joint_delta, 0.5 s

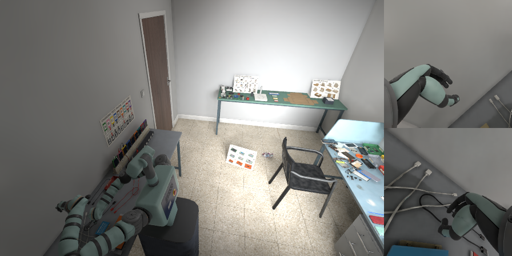R joints 84 -2 -85 57 73 -100 138, 519 118 808, 0 0 -100, 93 -37 0, 8, tips 14 25 91, 15 54 92, 5 36 62. L joints 97 92 -67 131 83 -81 96, 499 245 1145, 34 -1 -94, -94 0 -34, 28, tips 13 -19 104, 18 -59 105, 4 -60 105. Torso joints 236. Base. Camera -373 709 2147, 19 -81 -55, -97 -22 -1

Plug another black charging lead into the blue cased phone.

R481434488377463565455499t500500500i500500500m500500500 L500499500500500500500501t500501500i500499500m500499500 B500500500
